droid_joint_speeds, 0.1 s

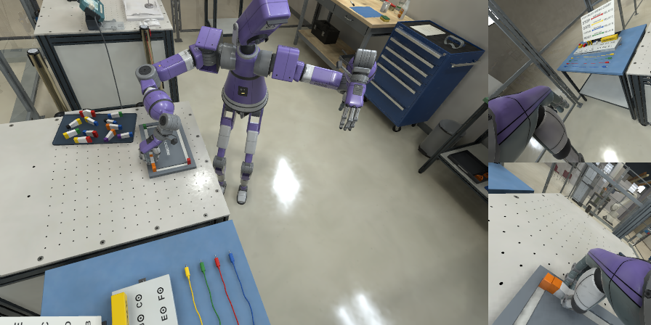R joints 91 52 -82 97 -138 93 -76, 543 -321 39, 0 0 -100, 53 -85 -1, 10, tips 15 33 124, 24 59 125, 6 59 125, -10 41 57. L joints 42 85 26 107 88 -101 15, 377 442 351, 0 0 -100, -100 0 0, 96, tips 15 12 123, 21 -106 124, 4 -106 125, -13 -107 122. Torso joints 471. Base. Camera 1262 129 978, -66 -3 -75, -17 98 11

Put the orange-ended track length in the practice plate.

[0.00, -0.01, 0.00, 0.00, 0.00, 0.00, 0.01, 1.00, 0.003, -0.034, 0.008, 0.007, 0.015, 0.009, 0.001, 0.013, 0.007, 0.000, 0.000, 0.000, 0.00, 0.00, 0.00, 0.00, 0.00, 0.00, 0.00, 0.00, 0.000, 0.000, 0.000, 0.000, 0.000, 0.000, 0.000, 0.000, 0.000, 0.000, 0.000, 0.000, 0.000, 0.000, 0.000, 0.00]
